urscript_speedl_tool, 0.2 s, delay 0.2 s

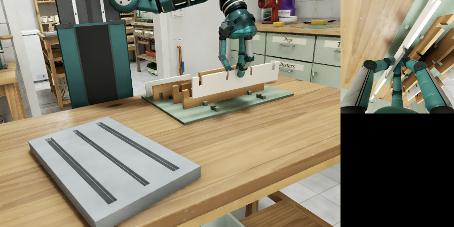R 175 182 775, 0 100 0, -46 0 89, 2, tips 0 -14 153, 6 3 152, -6 3 151. Base. Camera 289, -2 36 93, 100 6 0

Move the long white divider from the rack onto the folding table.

speedl(in_tool([0.147, -0.059, -0.033, 0.03, 0.02, 0.39]), a=5)
rq_move(246)
set_thumb([0.000, 0.000, 0.000])
set_index([0.000, 0.000, 0.000])
set_middle([0.000, 0.000, 0.000])
set_base([0.000, 0.000, 0.00])
